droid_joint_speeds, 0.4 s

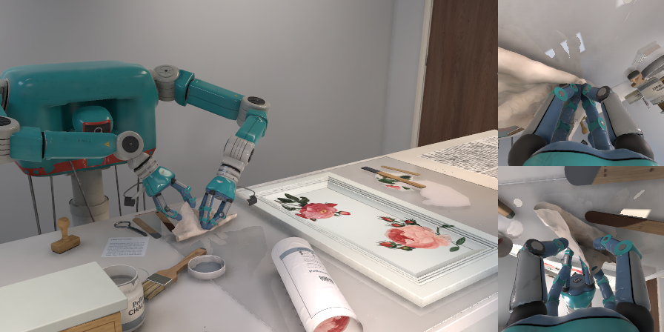R joints 80 24 -79 89 61 -50 -38, 499 88 57, 35 51 -79, -65 74 19, 51, tips 0 -32 123, 31 0 123, 0 32 123, -31 0 123. L joints 60 50 -65 89 -85 49 62, 537 138 18, 19 -59 -78, 93 36 -4, 0, tips 0 7 124, 6 0 124, 0 -7 125, -6 0 127. Torso joints 478. Camera 1605 -476 566, -78 54 -30, 57 82 1

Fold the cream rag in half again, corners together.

[-0.01, -0.04, -0.01, -0.09, 0.02, 0.03, -0.06, 0.60, 0.000, 0.000, 0.000, 0.000, 0.000, 0.000, 0.000, 0.000, 0.000, 0.000, 0.000, 0.000, 0.00, 0.01, 0.00, 0.01, 0.00, 0.00, 0.01, 1.00, 0.000, 0.000, 0.000, 0.000, 0.000, 0.000, 0.000, 0.000, 0.000, 0.000, 0.000, 0.000, 0.000]
